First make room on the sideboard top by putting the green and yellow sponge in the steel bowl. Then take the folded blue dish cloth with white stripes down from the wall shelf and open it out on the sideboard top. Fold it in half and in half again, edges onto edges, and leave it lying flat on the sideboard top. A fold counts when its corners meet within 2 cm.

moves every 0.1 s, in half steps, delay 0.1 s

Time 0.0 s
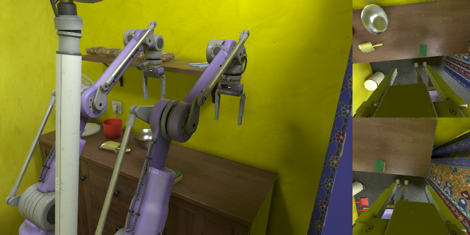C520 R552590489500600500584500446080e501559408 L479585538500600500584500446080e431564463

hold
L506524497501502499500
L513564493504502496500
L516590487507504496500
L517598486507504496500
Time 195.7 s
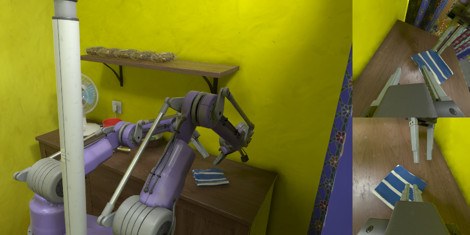C520 R548662536467582548582499557003e519559435 L546666559560563451474457413054e454610502

R452520520504506504500 L510504484453466524500
R463518523 L510504484449464526500
R468518524 L513504484448462527496
R468518524 L511504486448462527500
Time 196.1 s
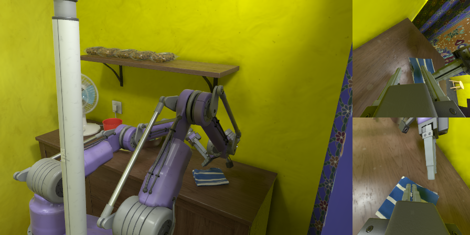C520 R537666541467579552585500553003e516560438 L548667556563555446505427432050e455614502

R470518524 L511504486449462526500
R475518520 L511504489458468523500
R482520513 L511504489469478517500
R490522507 L510506490483488509500
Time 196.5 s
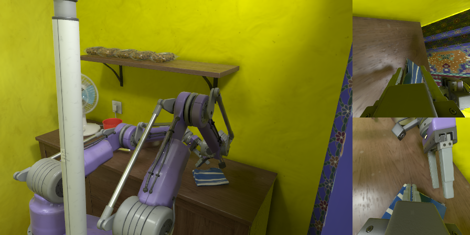C520 R531670545467579552585500553003e515563441 L550667553568548445533412465050e455612502

R496522504 L506506491
R499522501 L506506491
R500520500 L506506491
R500512500 L504504487
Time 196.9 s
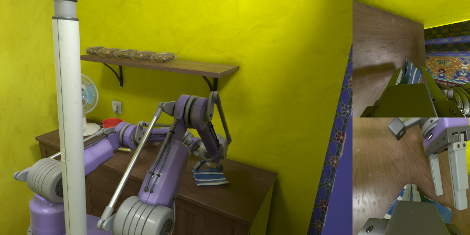C520 R530675546467579552585500553003e515566443 L552669551569547445536412471050e456611502

L504502484
L504502484
L504500484
L504496487
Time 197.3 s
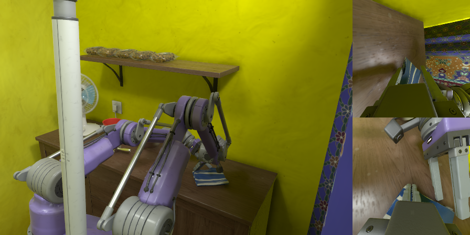C520 R530676546467579552585500553003e515566443 L553669548569547445536412471050e456606500

L507494493
L510494496
L514496497
L517496500
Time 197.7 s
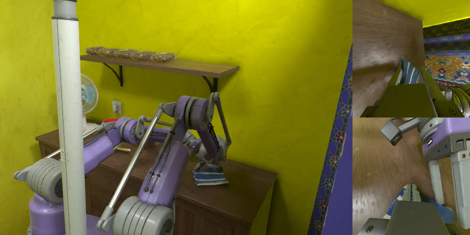C520 R530676546467579552585500553003e516566443 L555668546569547445536412470050e457605500

L516498501
L510500501
L504500501
hold
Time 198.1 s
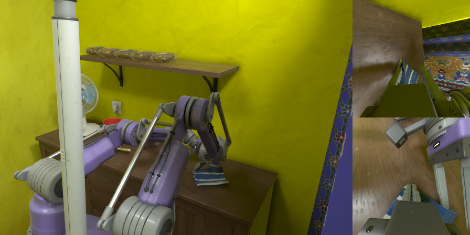C520 R530676546467579552585500553003e515566443 L557668546569547445536412470050e458607499

hold
L497500506
L494500509
L494498509
L497498506
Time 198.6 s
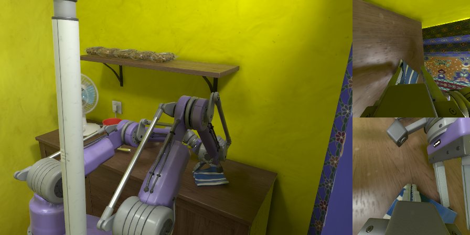C520 R530676546467579552585500553003e515566443 L556668547569547445536412470050e458608500

L499498504
hold
hold
hold
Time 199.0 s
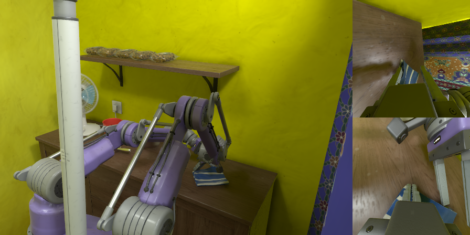C520 R530676546467579552585500553003e515566443 L556667547569547445536412470050e457608500

L500504497
L497506494
L500502494
L506498494
L510498493
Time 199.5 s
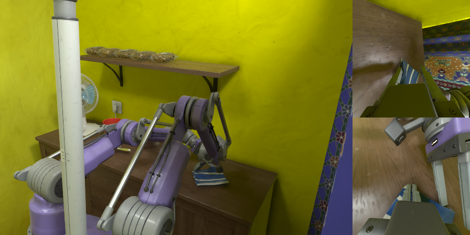C520 R530676546467579552585500553003e515566443 L556668546569547445536412470050e458606500

L510500493
L511500494
L511502494
L510506496
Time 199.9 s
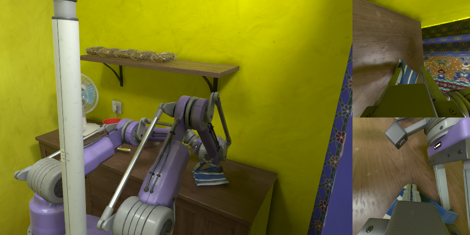C520 R530676546467579552585500553003e515566443 L558667545569547445536412470050e459606499

L506508497
L504510499
L501512499
hold
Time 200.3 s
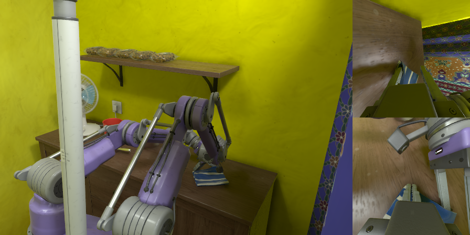C520 R530676546467579552585500553003e515566443 L559669544569547445536412470050e459608499

hold
hold
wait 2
L503504503
L506504503
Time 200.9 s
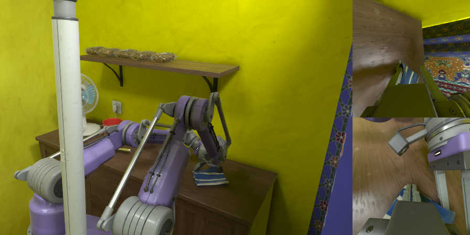C520 R530676546467579552585500553003e515566443 L559669544569547445536412471049e459608499

L508502503
L510504504
L508504503
L508502503
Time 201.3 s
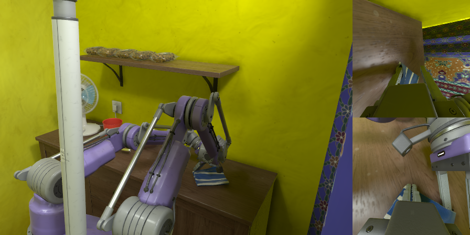C520 R530676546467579552585500553003e515566443 L561669544569547444536412471049e460611499

L511504503
L511504503
L508502503
L507504501
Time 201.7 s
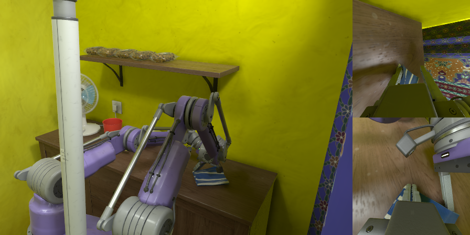C520 R530676546467579552585500553003e515566443 L562669545569547445537412471049e460614499

L506504500
hold
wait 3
L501502501
L501498501
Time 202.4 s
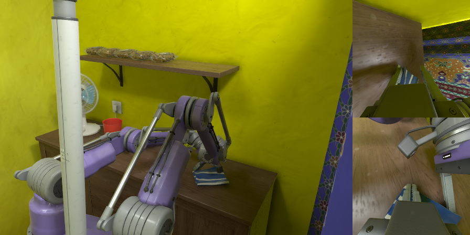C520 R530676546467579552585500553003e515566443 L563669545569547445537412471049e460615499

L501494501
L500492506500498500500
L497494508500496500500
L496496513500492500500
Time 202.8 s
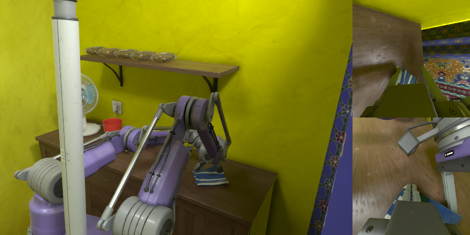C520 R530676546467579552585500553003e515566443 L563668546570547446537412471050e460613499

L496498516500490500500
L494500520500488500500
L492500523500488500500
L483498523500492500500
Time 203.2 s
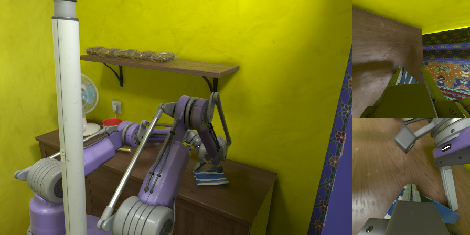C520 R530676546467579552585500553003e515566443 L561667550574547452539412474050e459607499

L473498521501496499500
L470498519513506496500
L475500514528518491500
L480502511542528486500
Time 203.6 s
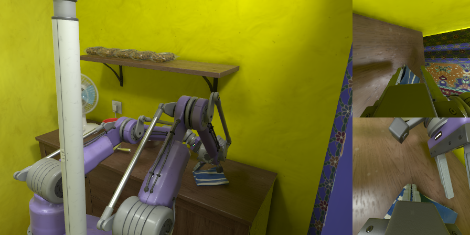C520 R530676546467579552585500553003e515566443 L556667554574549454534414463050e456604500

L483504511552536481500
L486504511556538480500
L486504511556538480500
L487502510556538480500
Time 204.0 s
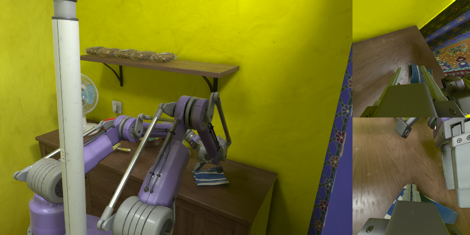C520 R530676546467579552585500553003e515566443 L552667556569558456507434425050e455602500

L487502513556538480500
L487504513556538480500
L487504513556538480500
L487502513556538480500
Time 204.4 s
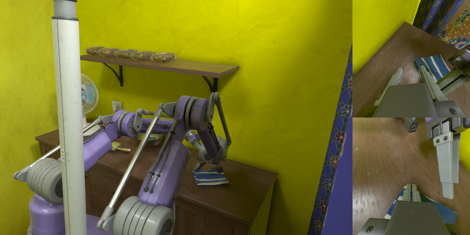C520 R530676546467579552585500553003e516566443 L549668558566565463475473407050e455595499

L489502511554534483500
L493502507534520489500
hold
hold
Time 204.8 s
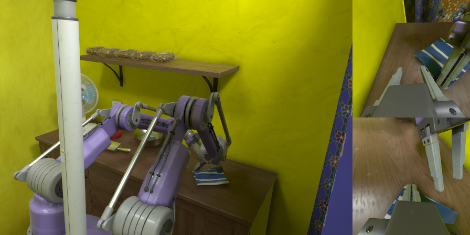C520 R530676546467579552585500553003e515566443 L547668560567568470459500409050e454590498

L501500501
R500502500 L501500501500502500500
R500492497 L500500500
R504478493499500499507
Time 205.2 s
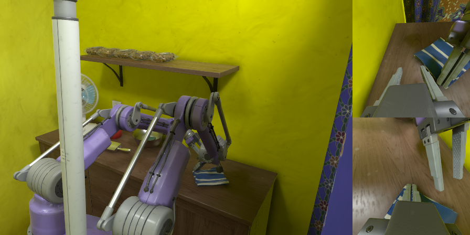C520 R530675546467579552585500553003e515566443 L548668560566568469458500409050e454590498

R517464486494500497500
R531460477490500493517
R548462469484500490500
R562462466482498490514
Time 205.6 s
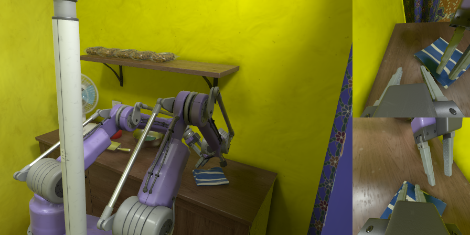C520 R536667541471584546585500553020e515560438 L548668560566568469458500409050e454590498

R576464466483492489500
R585468469487486490516
R592470473490480493500
R596472477493476493517
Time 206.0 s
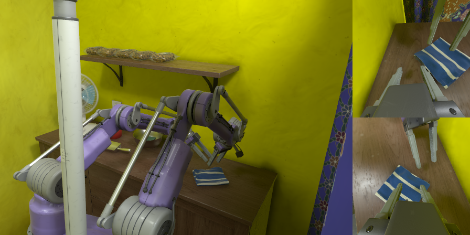C520 R555659534473590534579500562050e520561436 L548668560566568469458500409050e454590498

R597472478493476493500
R599472477493476493516
R599472477493476493500
R592474478493478493500
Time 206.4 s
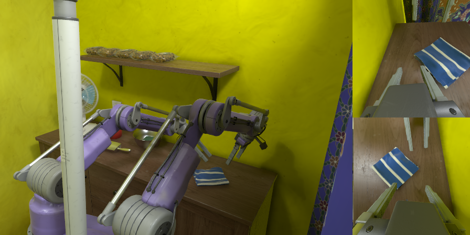C520 R577653529472593524566500575080e529570437 L548668560566568469458500409050e454590498

R557484488496486496500
R517496497
R500500500
hold
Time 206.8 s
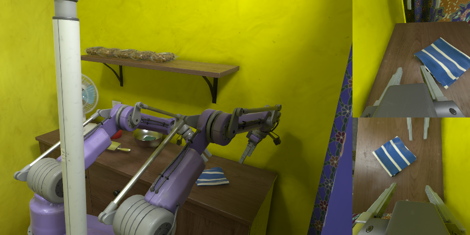C520 R584650528473594520561501579080e533575438 L548668560566568469458500409050e454590498

L499500501500500500514
L493492513500508500500
L485484524500518500530
L480480531500522500500
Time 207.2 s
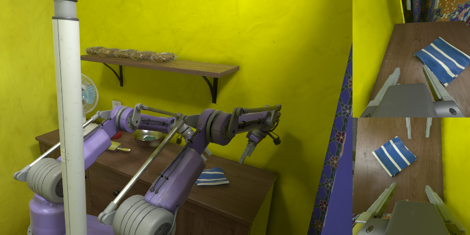C520 R584650528473594520561500579080e533575438 L546666563564568465452500412077e453595500

L482482527500520500500
L489488514500512500500
hold
hold
